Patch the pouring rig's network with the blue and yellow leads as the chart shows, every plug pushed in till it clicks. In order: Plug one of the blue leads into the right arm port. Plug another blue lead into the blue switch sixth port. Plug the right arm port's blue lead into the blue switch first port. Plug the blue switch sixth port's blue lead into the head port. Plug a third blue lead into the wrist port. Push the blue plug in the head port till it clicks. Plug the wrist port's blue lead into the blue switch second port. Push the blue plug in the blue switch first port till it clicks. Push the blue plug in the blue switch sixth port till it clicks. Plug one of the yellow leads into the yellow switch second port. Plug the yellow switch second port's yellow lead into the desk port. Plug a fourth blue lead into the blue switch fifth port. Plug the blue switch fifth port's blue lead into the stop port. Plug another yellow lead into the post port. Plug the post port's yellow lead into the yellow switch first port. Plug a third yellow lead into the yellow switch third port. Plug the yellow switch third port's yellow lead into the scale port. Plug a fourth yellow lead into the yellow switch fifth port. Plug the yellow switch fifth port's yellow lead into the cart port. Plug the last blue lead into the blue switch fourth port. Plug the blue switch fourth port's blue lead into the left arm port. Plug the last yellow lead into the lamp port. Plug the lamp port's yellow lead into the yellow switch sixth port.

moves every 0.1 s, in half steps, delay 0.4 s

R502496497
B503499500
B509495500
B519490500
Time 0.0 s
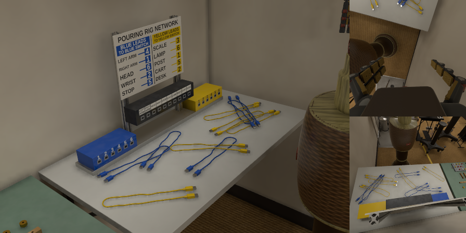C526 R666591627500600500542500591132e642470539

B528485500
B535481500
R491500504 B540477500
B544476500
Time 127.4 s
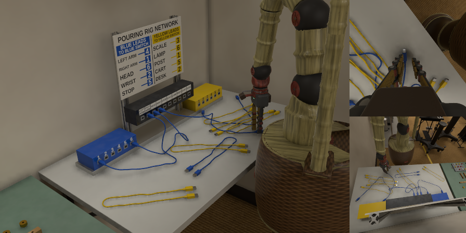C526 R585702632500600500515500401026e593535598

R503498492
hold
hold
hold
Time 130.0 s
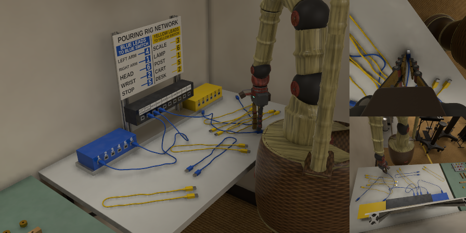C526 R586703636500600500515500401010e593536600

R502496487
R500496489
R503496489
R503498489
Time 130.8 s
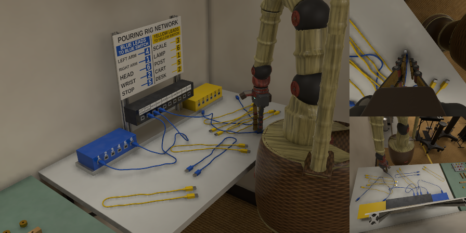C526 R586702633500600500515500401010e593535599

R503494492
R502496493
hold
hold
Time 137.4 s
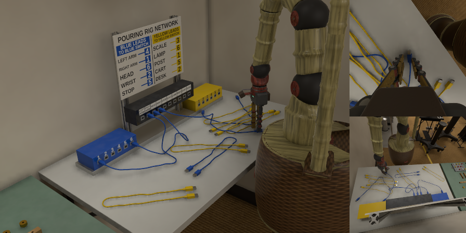C526 R585703638500600500515500401024e593537601

hold
hold
hold
hold
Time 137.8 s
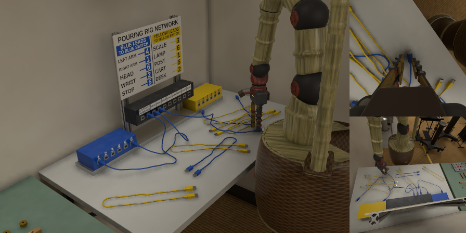C526 R585702640500600500515500401024e593537601

R500496500
R500496503
R500496506
hold
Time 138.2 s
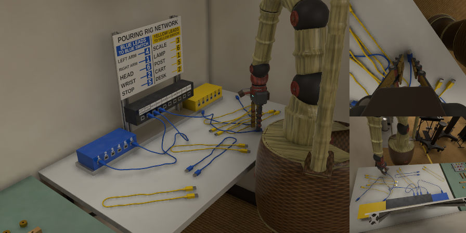C526 R585702639500600500515500401024e593537602

R500498503
R500498503
R498498504
R498498504
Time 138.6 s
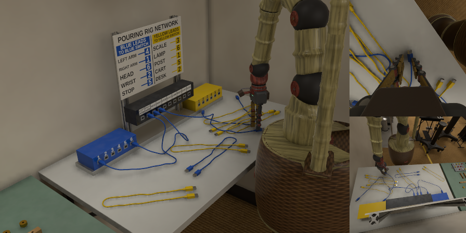C526 R585702640500600500515500401024e593537602

R500498503
hold
hold
hold
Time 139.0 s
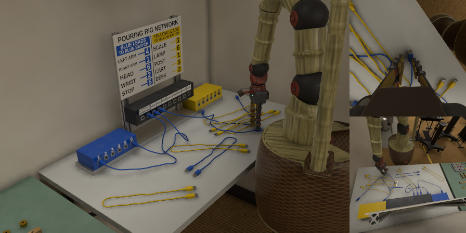C526 R585702641500600500515500401024e593537602

hold
hold
hold
R501500499
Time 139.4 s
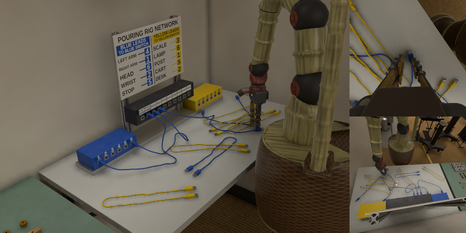C526 R585703642500600500515500401024e593537603

R501502499
R501502499
hold
hold
hold
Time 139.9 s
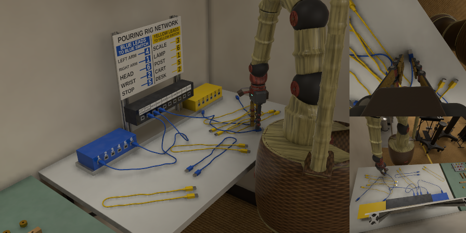C526 R585703642500600500515500401024e593537603

hold
hold
R502498496
R502496496
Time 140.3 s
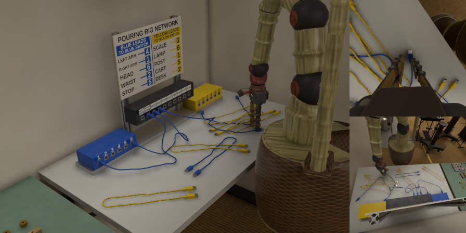C526 R585703642500600500515500401024e593538603

R500494497
R500492497
hold
hold
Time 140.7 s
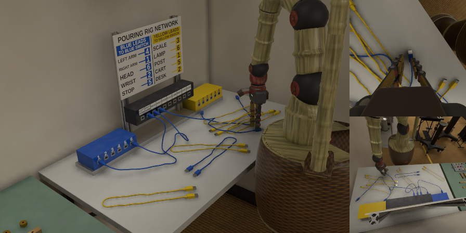C526 R585703642500600500515500401024e593538603

hold
hold
R501492499
R502490496
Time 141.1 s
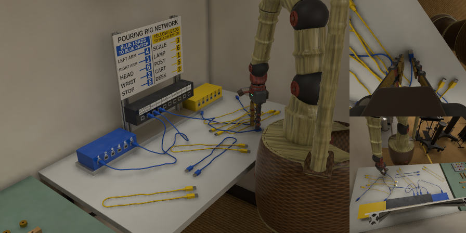C526 R585702642500600500515500401024e593537602

R502488490501496501500
R505490485500494500500
R508492482500492500500
R506496480500494500500
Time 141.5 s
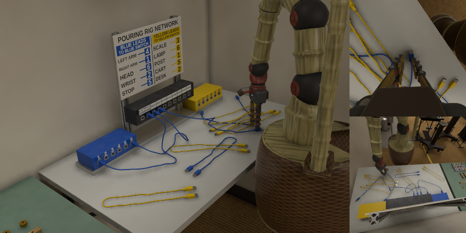C526 R585702642500600500515500401024e593537602

R508496482500494500500
R508496482500494500500
R507496485500494500500
R507498487
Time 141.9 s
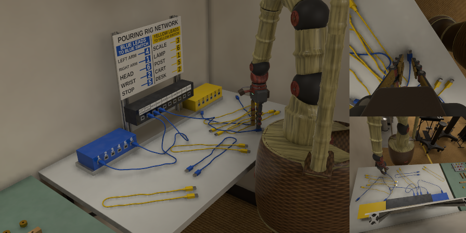C526 R585701640500600500518500402024e594535600

R504498493
hold
hold
hold
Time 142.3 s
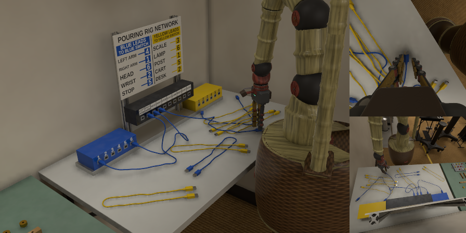C526 R587700637500600500522500403024e594535599

hold
hold
hold
hold
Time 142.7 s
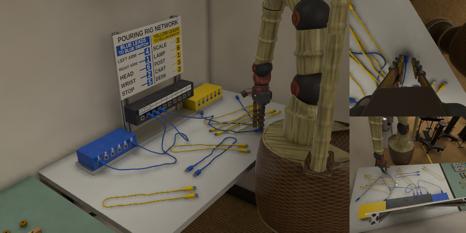C526 R587701636500600500523500403024e594534599

hold
hold
hold
hold
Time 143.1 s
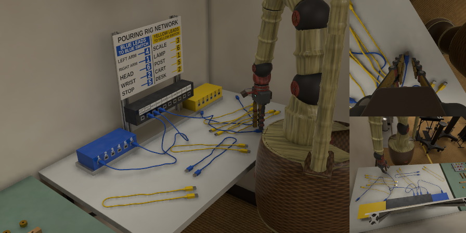C526 R587701636500600500523500403024e594534599

hold
hold
hold
hold
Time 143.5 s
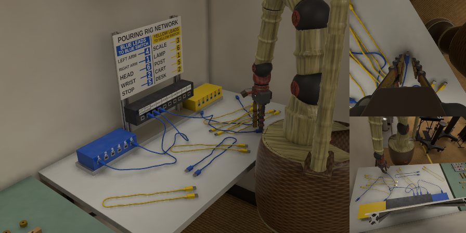C526 R587701636500600500523500403024e594535599

hold
hold
R500500497500504500500
R500502494500510500500
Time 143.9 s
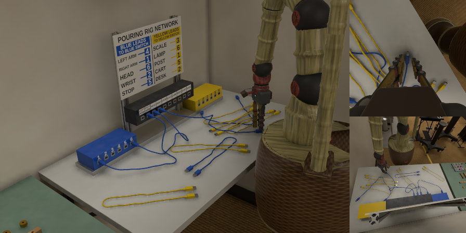C526 R587701636500600500523500403024e594535599

R499506493500512500500
R499508493500512500500
R500510494
R502510496
R500508497
R500504497
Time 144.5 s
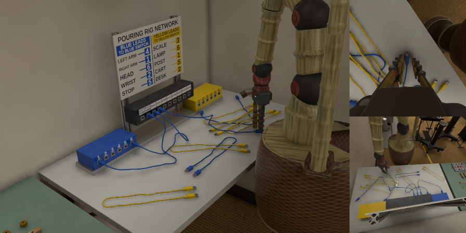C526 R587702636500600500518500402024e594535599

R502498496
R503494494
R502492493
R502490493
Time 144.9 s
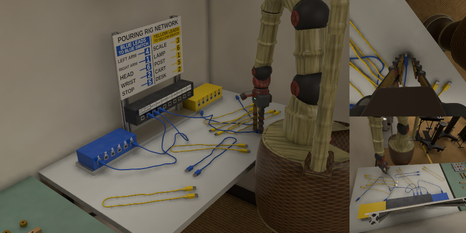C526 R587704635500600500515500401024e594537601

R502490493
R502490493
R502492490
R502492487
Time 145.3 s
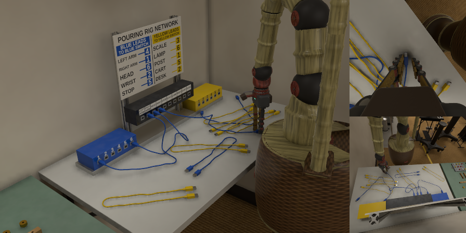C526 R587704635500600500515500401024e594537601

hold
R502496490
hold
hold
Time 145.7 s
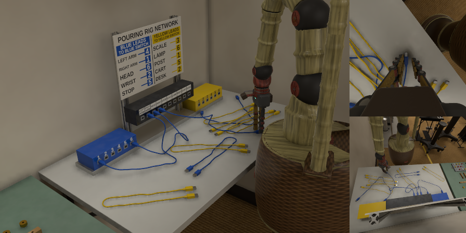C526 R587703633500600500515500401024e594535599

hold
R500502500
R501506501
R501510499
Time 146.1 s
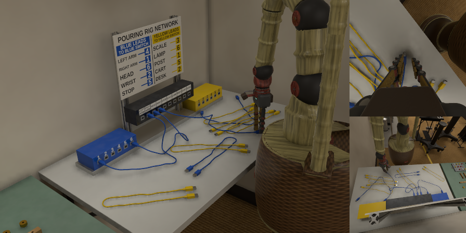C526 R587702632500600500515500401024e594535598

R502512496500502500500
hold
R502510490
hold
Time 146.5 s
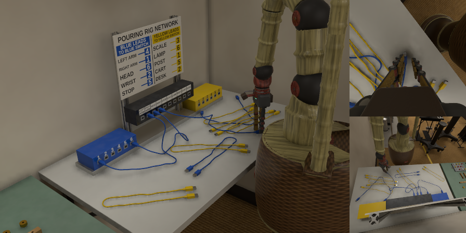C526 R587703633500600500515500401024e594535599

R502508487
R502506487
hold
R502506487
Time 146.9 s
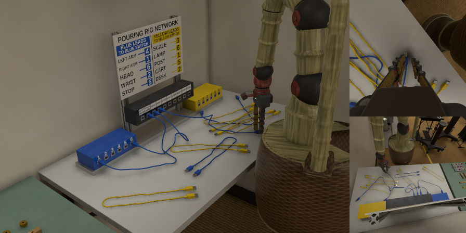C526 R587703633500600501514501401024e594536599

R503504489
hold
R502504490
hold
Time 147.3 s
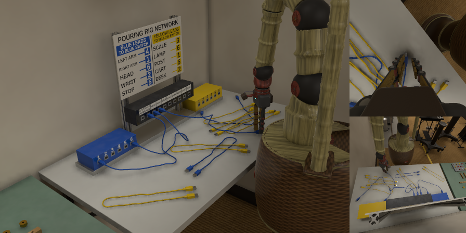C526 R587703633500600501514501401024e594535599

R502502490
hold
hold
R503502492
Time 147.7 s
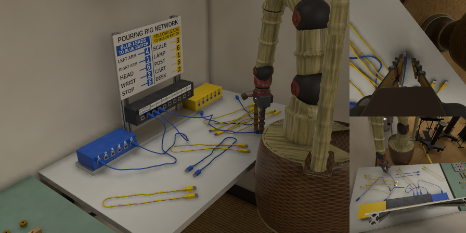C526 R587703632500600501514501401024e594535598

hold
R503500492
R502500490
hold
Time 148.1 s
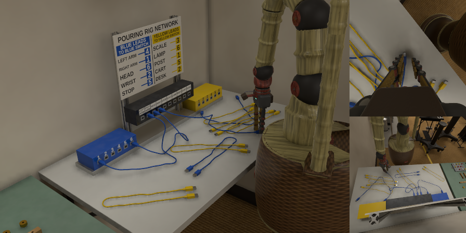C526 R587702632500600501514501401024e594535598

R502500493
R502498493
R503498492
hold
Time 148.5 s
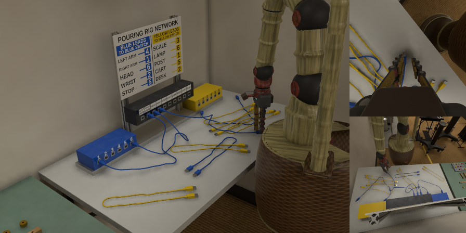C526 R587702631500600501514501401024e594535598

R502498493
hold
hold
hold
R497498503
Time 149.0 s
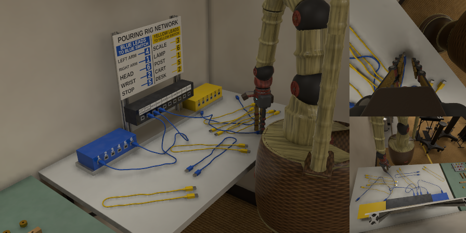C526 R588702631500600500514500401024e594535598

R494498506
R491498508
R493498510
R496502510
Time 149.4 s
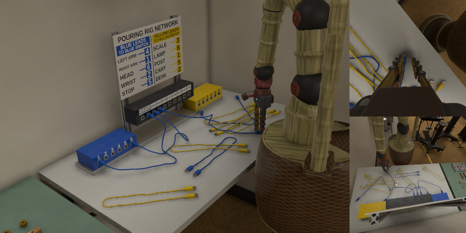C526 R588702630500600500514500401024e594535598

R498506510
R500508506
R501506501
R500502500
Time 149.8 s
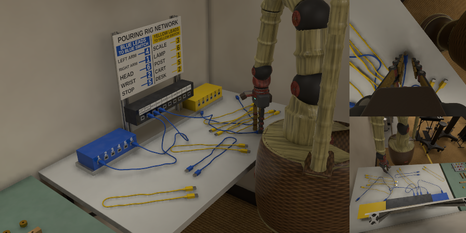C526 R586702632501600500514500401024e593535598

R500496500
R500494500
R501494501
R501494501
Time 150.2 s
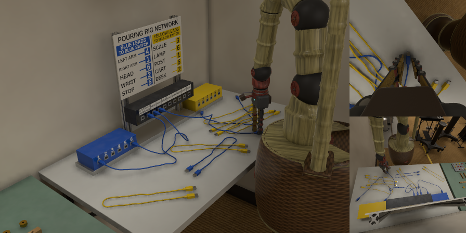C526 R586705634500600500514500401024e593537601

R501494501
R500492500
hold
R500494500
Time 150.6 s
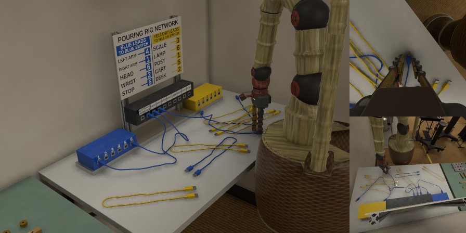C526 R586704634500600500514500401024e593537601

R500494500
R500494503
hold
R501494501
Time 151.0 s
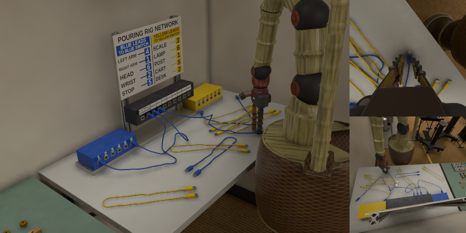C526 R586703635500600500514500401024e593536600

R501494501
R500494503
hold
R499496501
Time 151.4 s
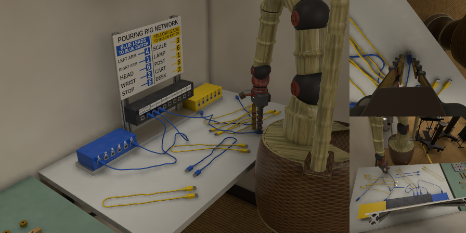C526 R586703635500600500514500401024e593536600

R501496501
hold
R501498499
hold
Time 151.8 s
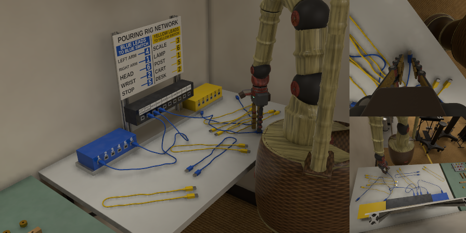C526 R585702636500600500514500401024e593536600

hold
hold
hold
hold
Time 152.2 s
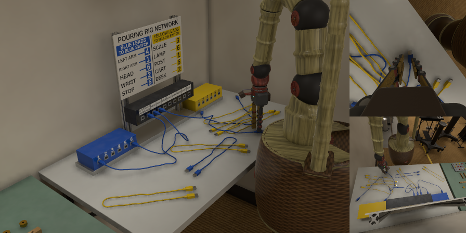C526 R585702637500600500514500401024e593536600

R500496500
R500496503
R500496503
R500498503
R500498503
